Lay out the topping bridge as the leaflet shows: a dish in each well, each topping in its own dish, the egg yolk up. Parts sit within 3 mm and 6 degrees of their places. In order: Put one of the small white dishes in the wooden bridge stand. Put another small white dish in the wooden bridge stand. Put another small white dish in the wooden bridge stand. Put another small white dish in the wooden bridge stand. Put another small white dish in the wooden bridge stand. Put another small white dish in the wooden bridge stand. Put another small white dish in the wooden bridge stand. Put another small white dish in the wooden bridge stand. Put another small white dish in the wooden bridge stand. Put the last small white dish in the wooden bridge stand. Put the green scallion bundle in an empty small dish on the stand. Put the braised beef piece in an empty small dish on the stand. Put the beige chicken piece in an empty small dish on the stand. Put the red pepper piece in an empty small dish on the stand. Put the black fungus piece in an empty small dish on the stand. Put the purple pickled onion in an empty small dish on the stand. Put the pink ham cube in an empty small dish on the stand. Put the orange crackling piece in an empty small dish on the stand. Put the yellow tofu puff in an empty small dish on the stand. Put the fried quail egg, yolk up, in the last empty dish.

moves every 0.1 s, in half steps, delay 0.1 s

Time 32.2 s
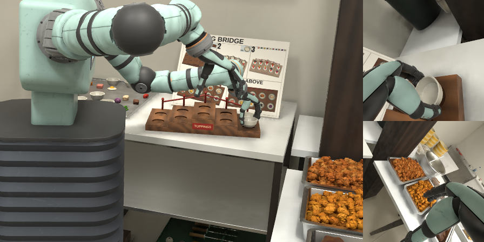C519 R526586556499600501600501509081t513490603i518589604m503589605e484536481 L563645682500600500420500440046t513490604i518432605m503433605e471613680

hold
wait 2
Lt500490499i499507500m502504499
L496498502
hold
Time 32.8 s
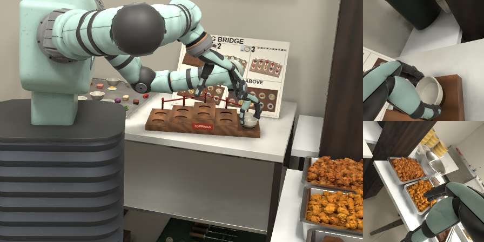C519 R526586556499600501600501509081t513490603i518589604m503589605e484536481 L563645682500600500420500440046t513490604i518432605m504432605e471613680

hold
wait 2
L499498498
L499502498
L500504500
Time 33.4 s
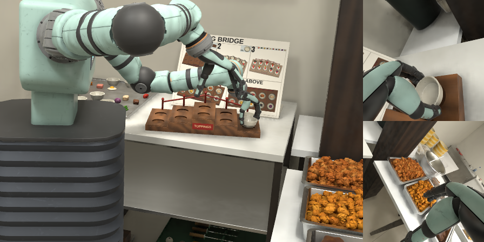C519 R526586556499600501600501509081t513490603i518589604m503589605e484536481 L563645682500600500420500440046t513491604i518432606m504432605e471613680

L498504501
L498502501
L498502501
L498502501
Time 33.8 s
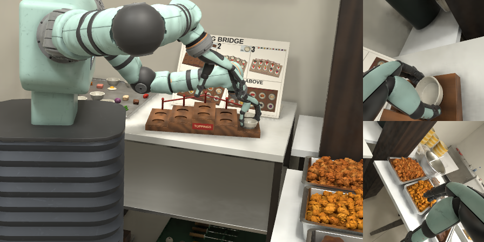C519 R526586556499600501600501509081t513490603i518589604m503589605e484536481 L563647682500600500420500440046t513491604i518432606m504432605e471613680

hold
hold
hold
Lt501495500i499503500m500502500
Lt501500500i500501500m500501500
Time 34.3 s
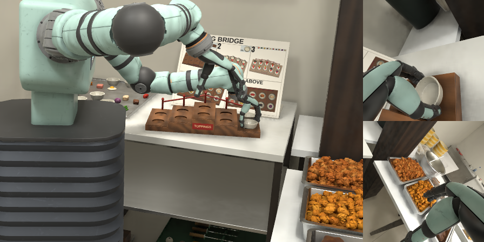C519 R526586556499600501600501509081t513490603i518589604m503589605e484536481 L563647682500600500420500440046t513491604i518432606m504432605e471613680

Lt500501500i500499500m500499500
Lt500501500i500498500m500498500
Lt499502500i500497500m500497500
Lt500503500i500497500m500497500
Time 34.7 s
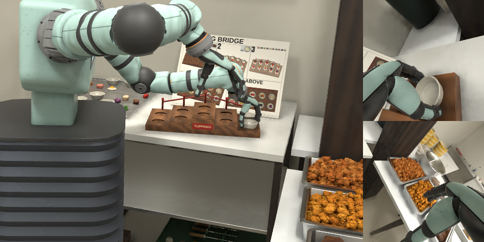C519 R526586556499600501600501509081t513490603i518589604m503589605e484536481 L563647682500600500420500440050t513493604i518430606m504431605e471613680

Lt500506500i500494500m500493500
hold
Lt500503500
Lm499498500
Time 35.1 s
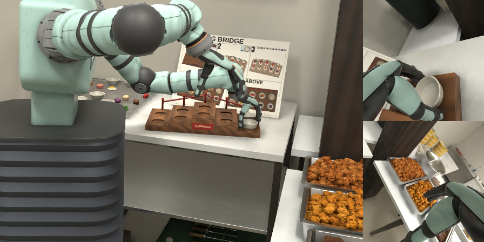C519 R526586556499600501600501509081t513490603i518589604m503589605e484536481 L563647682500600500420500440062t513498604i518424606m504424605e471613680

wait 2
L497492499t500502500i500498500m500498500
L497484499
L498474501
L496466502
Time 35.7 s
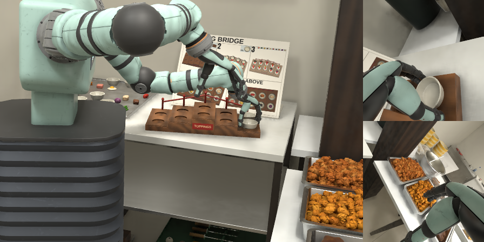C519 R526586556499600501600501509081t513490603i518589604m503589605e484536481 L563646682500600500420500440065t513500604i518422606m503422605e471613680

L493458505
L487452510
L470452526500496500500
L451456543500494500500
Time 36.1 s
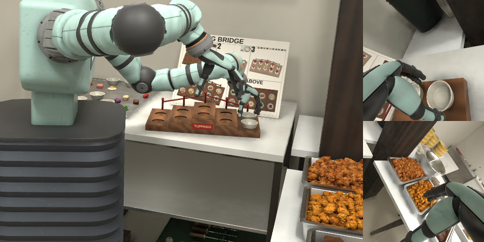C519 R526586556499600501600501509081t513490603i518589604m503589605e484536481 L562637683500600500420500440066t513500604i518422606m503421605e472613680

L442462553500492500500
L437468555500492500500e464514524
L435472556500492500500
L435476556501490502500
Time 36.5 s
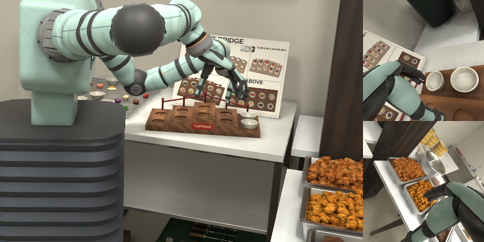C519 R526586556499600501600501509081t513490603i518589604m503589605e484536481 L550629693501600500423500436066t513500604i518422606m503421605e464616684

L434478554501490502500
L432480555501490502500
L430484556501490502500
L430488556501490502500e458508518
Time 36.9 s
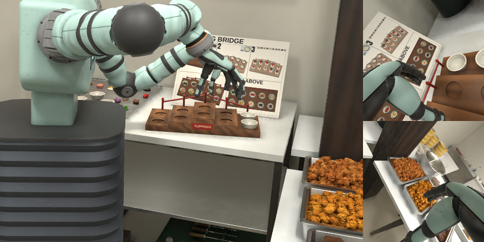C519 R526586556499600501600501509081t513490603i518589604m503589605e484536481 L536624706501600500428501430066t513500604i518422606m503421605e455620687

L430492556499488503500
L431492558498488501500
L431496558500488500500
L434498559501488502500
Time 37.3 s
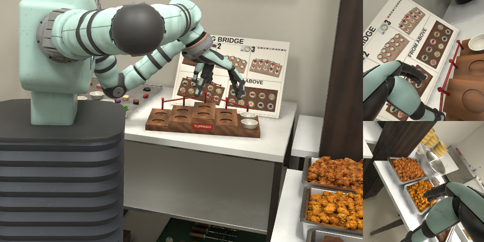C519 R526586556499600501600501509081t513490603i518589604m503589605e484536481 L520622718501600499434500425066t513500604i518422606m503421605e445622690

L436498560501488502500
L438498559501486502500e456496523
L441498560500486500500
L442496562500488500500
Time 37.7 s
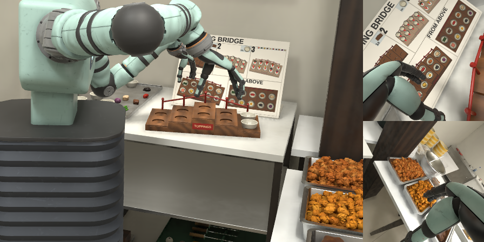C519 R526586556499600501600501509081t513490603i518589604m503589605e484536481 L506623731500600499442500419066t513500604i518422606m503421605e435622694

L443498566503488501500
L446498567503488501500
L448496568500488500500
L448494568500488500500
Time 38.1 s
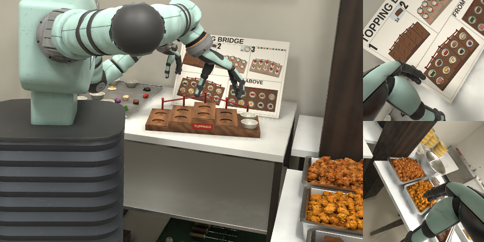C519 R526586556499600501600501509081t513490603i518589604m503589605e484536481 L494623746500600500449500414066t513500604i518422606m503421605e427620699

L448498568500490500500
L447500570502490499500
L447500570503490501500
L447504568503490501500
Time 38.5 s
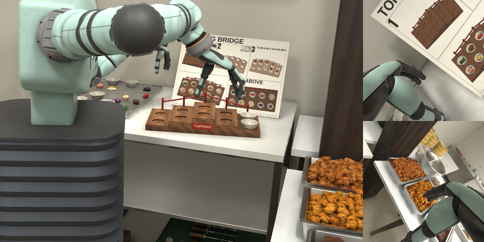C519 R526586556499600501600501509081t513490603i518589604m503589605e484536481 L482623762501600499457500410066t513500604i518422606m503421605e420616704

L448506568502490499500
L448510568500490500500
L448512566500492500500
L448514566503492501500
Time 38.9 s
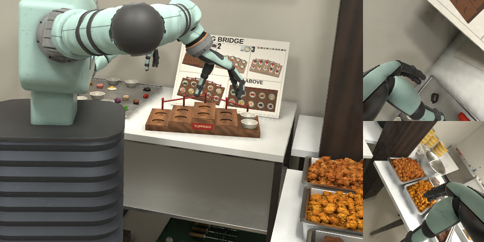C519 R526586556499600501600501509081t513490603i518589604m503589605e484536481 L471625778500600499464499407066t513500604i518422606m503421605e416612708

L447518564503492501500
L448520561502492499500
L448524561502492499500
L448532557502492499500
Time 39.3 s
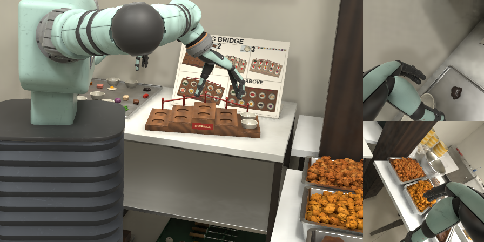C519 R526586556499600501600501509081t513490603i518589604m503589605e484536481 L459629792500600499469499405066t513500604i518422606m503421605e412607713

L457538547503494501500
L468542533503496501500
L483544516
L494546502
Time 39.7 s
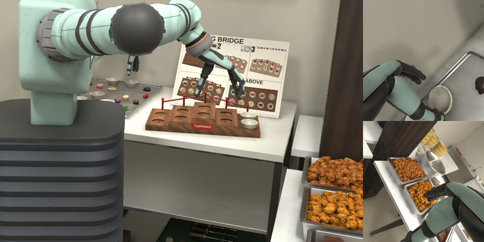C519 R526586556499600501600501509081t513490603i518589604m503589605e484536481 L450638803500600499474499404066t513500604i518422606m503421605e412603716

L499540498
L499530498
L499520498
L499512498
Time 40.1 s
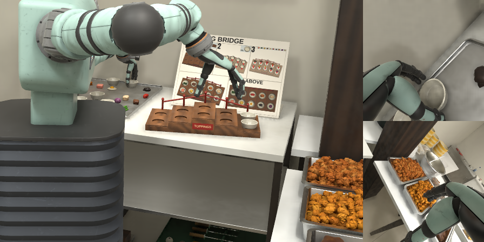C519 R526586556499600501600501509081t513490603i518589604m503589605e484536481 L449648804500600500474500403066t513500604i518422606m503421605e413605715

L499504498
hold
hold
hold
hold
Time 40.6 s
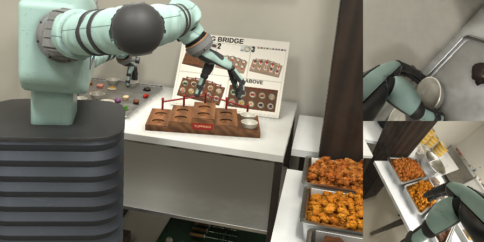C519 R526586556499600501600501509081t513490603i518589604m503589605e484536481 L450650804500600500474500403066t513500604i518422606m503422605e413605715

L500496496
hold
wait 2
Lt500494500i500503500m500505500
hold
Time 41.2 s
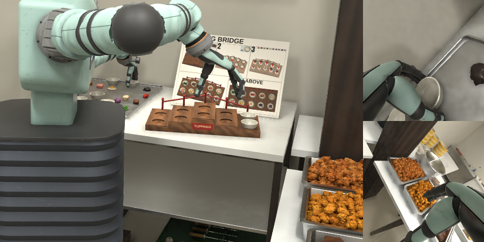C519 R526586556499600501600501509081t513490603i518589604m503589605e484536481 L450650804500600500474500403066t513500604i518422606m503422605e413605715

Li500503500m500505500
Lt500495500i500503500m500505500
Lt500495500i500503500m500505500
Lt500495500i500503500m500505500
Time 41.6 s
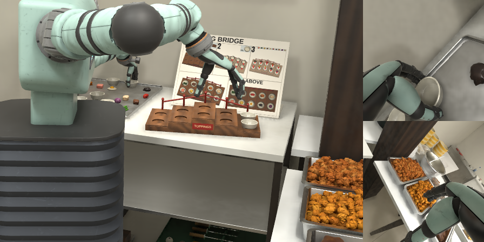C519 R526586556499600501600501509081t513490603i518589604m503589605e484536481 L450650804500600500474500403054t513493604i518426606m504428605e413605715

Lt500495500i500504500m500505500
Lt499501500m500500499
Li500504500
Lt500498500i500499500m500501500
Lt501492500i500501500m500503500
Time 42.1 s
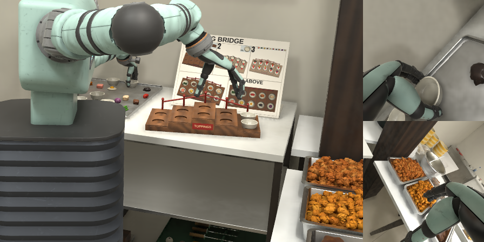C519 R526586556499600501600501509081t513490603i518589604m503589605e484536481 L450650804500600500474500403051t513493604i518430606m503430605e413605715

Lt501487499i500504500m500505500
Lt501488499i500506499
L497492499i500507499m500506499
L497486499
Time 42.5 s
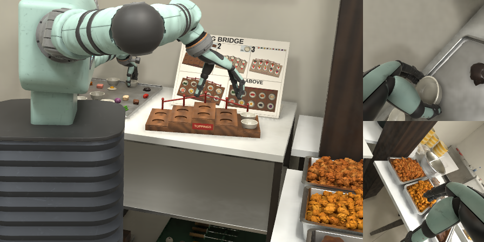C519 R526586556499600501600501509081t513490603i518589604m503589605e484536481 L450650804500600500474500403047t513490604i518430606m503430605e413605715

L499478498
L499470498t500489499i499506500
L499460498
L498452496
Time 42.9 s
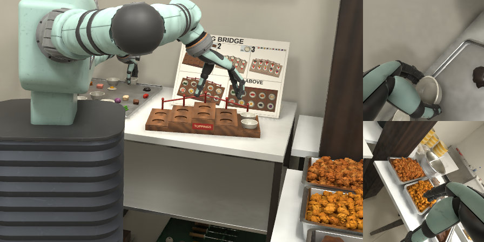C519 R526586556499600501600501509081t513490603i518589604m503589605e484536481 L450646804500600500474500403047t513490604i518430605m503431605e413605715

L507448486
L521448472500502500500
L534452457500504500500
L542456445500506500500
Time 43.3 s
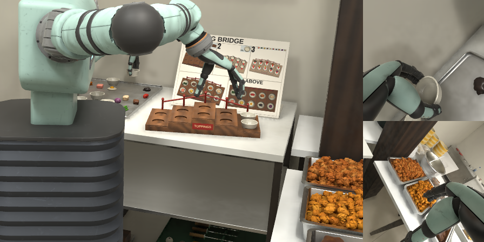C519 R526586556499600501600501509081t513490603i518589604m503589605e484536481 L452636801500600500473500404047t513490604i518430605m503431605e411605715

L546462439497506499500
L547468437497506499500
L548474434500508500500
L546476435500508500500
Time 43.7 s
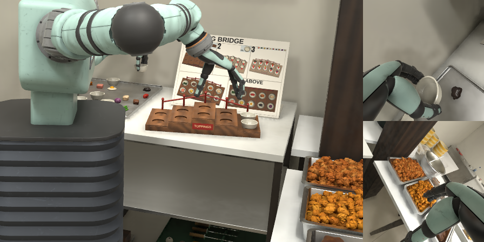C519 R526586556499600501600501509081t513490603i518589604m503589605e484536481 L462628788500600500469500405046t513490604i518430605m503431605e413609711

L545478433497506499500
L545478431497508499500
L545480431498508501500
L544484429498508501500
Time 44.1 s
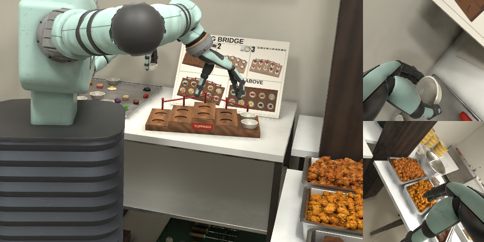C519 R526586556499600501600501509081t513490603i518589604m503589605e484536481 L473623774500600501464501407046t513489604i518430605m503431605e416613707

L545486427497508499500
L543488427497510499500
L543490427500510500500
L541494428500510500500
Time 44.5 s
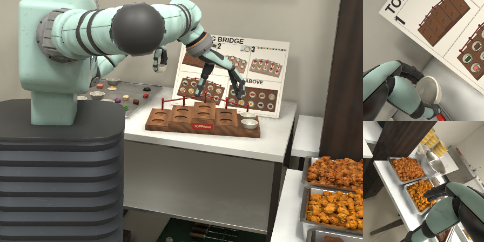C519 R526586556499600501600501509081t513490603i518589604m503589605e484536481 L483621758500600500458500409046t513489604i518430605m503431605e421617702

L543496427497510499500
L545498427497510499500
L544498429498510501500
L544496429500510500500e532510478
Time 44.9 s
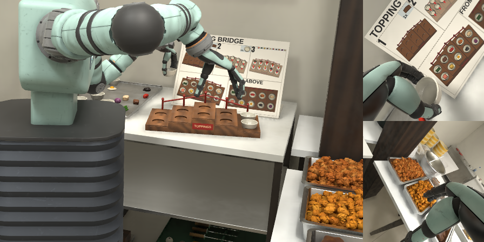C519 R526586556499600501600501509081t513490603i518589604m503589605e484536481 L492620742500600500452500412046t513489604i518430605m503431605e428621696

L544496429500512500500
L545498431498512501500
L546498435497510499500
L549498436499512498500
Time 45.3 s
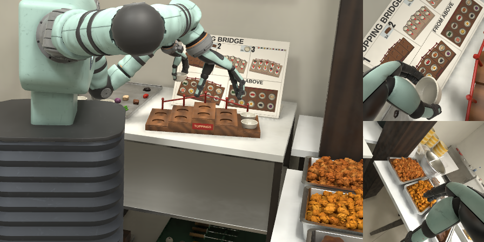C519 R526586556499600501600501509081t513490603i518589604m503589605e484536481 L503620727500600500445500417046t513489604i518430605m503431605e436624690

L551498437500512500500
L552498439500510500500e538498482
L554500438499510498500
L555502440497512499500
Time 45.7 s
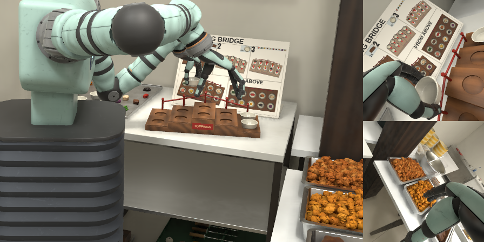C519 R526586556499600501600501509081t513490603i518589604m503589605e484536481 L515620712500600501438500422046t513489604i518431605m503431605e444624685

L556504442498512501500t499490499m501506499
L556508442500510500500
L554512442499510498500e529492496
L554516444499510498500
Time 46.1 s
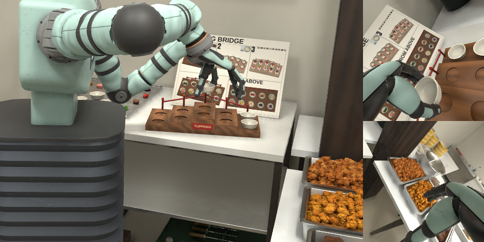C519 R526586556499600501600501509081t513490603i518589604m503589605e484536481 L528622699499600500432500427046t513489604i518431605m503431605e453623680

L552522448499508498500
L550526448499508498500
L539534459499506498500
L522542475499504498500
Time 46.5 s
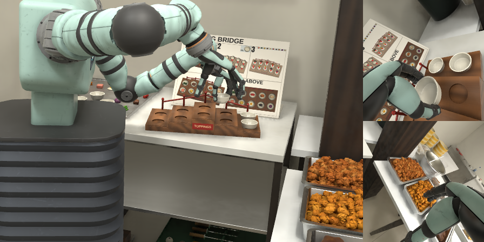C519 R526586556499600501600501509081t513490603i518589604m503589605e484536481 L540628687499600500427500432046t512489604i518431605m504431605e459621679

L509542490
L502536499e487498516
L498528501
L498518501
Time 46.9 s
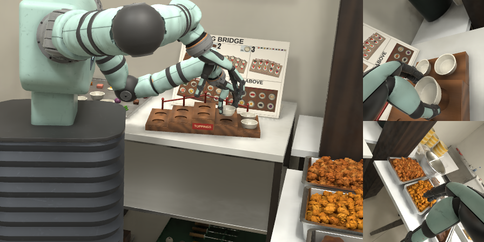C519 R526586556499600501600501509081t513490603i518589604m503589605e484536481 L544637683500600501426500433046t512489604i518431605m504431605e458621680

L498508501
L498502501
Lt501490499m500506499
hold
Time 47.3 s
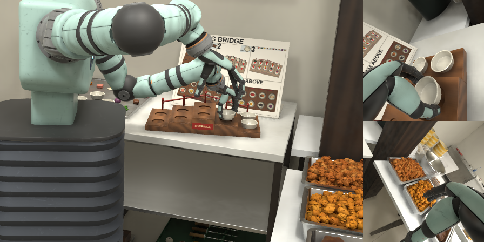C519 R526586556499600501600501509081t513490603i518589604m503589605e484536481 L544640683500600500426500433046t512489604i518431605m504431605e457621681

hold
hold
hold
L496498502
hold
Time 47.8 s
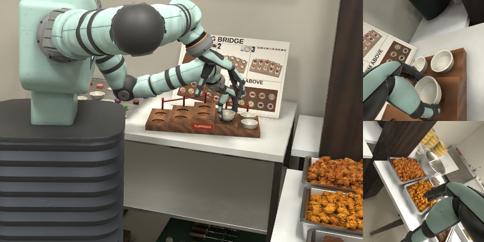C519 R526586556499600501600501509081t513490603i518589604m503589605e484536481 L544640683500600500426500433046t513489604i518431605m503431605e457621681

hold
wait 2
L497500499
L497502499
L497504499
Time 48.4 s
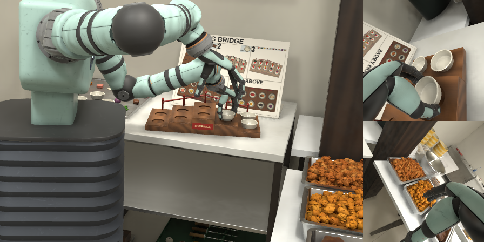C519 R526586556499600501600501509081t513490603i518589604m503589605e484536481 L544641683500600500426500433046t513489604i518431605m503431605e457621681

L498504501
L498504501
L498504501
L498504501
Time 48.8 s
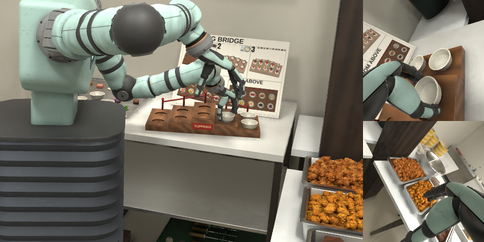C519 R526586556499600501600501509081t513490603i518589604m503589605e484536481 L544642683500600500426500433046t513489604i518431605m503431605e456621682

L498502501
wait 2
Lt500495500i500502500m500503500
Lt500501500i500501500m500501500
Li500499500m500499500
Lt500501500i500498500m500498500
Lt500502500i500497500m500497500
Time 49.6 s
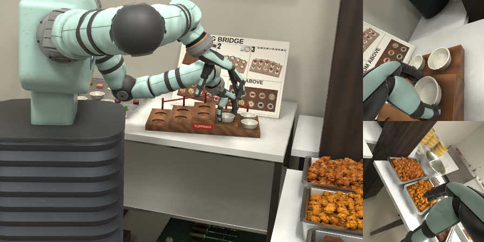C519 R526586556499600501600501509081t513490603i518589604m503589605e484536481 L544643683500600500426500433048t513491604i518430605m503431605e456621682

Lt500503500i500497500m500497500
Lt500507500i500494500m500494500
hold
Lt500504500i500497500
hold
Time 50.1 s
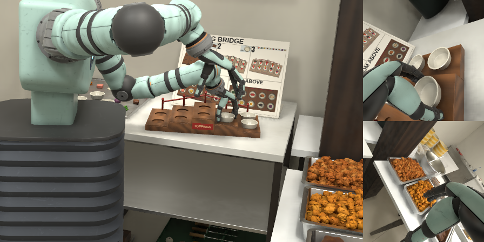C519 R526586556499600501600501509081t513490603i518589604m503589605e484536481 L544643683500600500426500433062t513498604i518424606m503424605e456621682

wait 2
L498490501t500503500i500497500m500497500
L497482499
L497474499
L497466503
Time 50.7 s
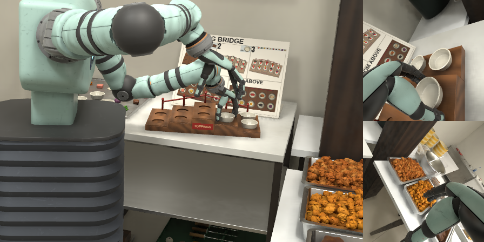C519 R526586556499600501600501509081t513490603i518589604m503589605e484536481 L544642683500600500426500433066t513500604i518421606m503422605e456621681

L489458511
L481452521500498500500
L466456538500494500500e493502509
L453460553500492500500
